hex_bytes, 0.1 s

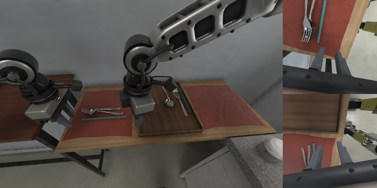R -19 297 193, -8 100 -2, 35 1 -94, 36. L -253 325 198, 5 100 1, 8 0 -100, 28. Base. Head -5 45. Camera 397, 0 71 71, 100 0 0

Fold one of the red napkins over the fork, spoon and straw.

7AC7F28818097EE8B0B037CF82A839800800800BDB800800800800800
